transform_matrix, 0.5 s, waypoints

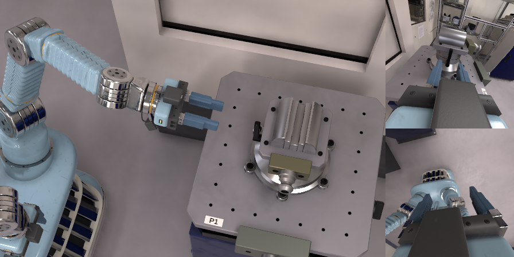R 320 -203 62, 0 0 -100, 0 -100 0, 94. L 659 121 194, 99 -1 -13, 0 -100 3, 38. Camera 806 -480 1405, -14 42 -90, 97 24 -4
right matrix: 1.000 0.000 -0.003 0.320 0.000 -1.000 0.002 -0.203 -0.003 -0.002 -1.000 0.062; gripper: 0.094
left matrix: 0.133 -0.002 0.991 0.659 0.034 -0.999 -0.007 0.121 0.990 0.035 -0.133 0.194; gripper: 0.038

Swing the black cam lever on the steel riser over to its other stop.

right matrix: 1.000 0.000 -0.001 0.320 0.000 -1.000 0.001 -0.203 -0.001 -0.001 -1.000 0.062
left matrix: 0.141 0.000 0.990 0.644 0.033 -0.999 -0.005 0.122 0.989 0.034 -0.141 0.195
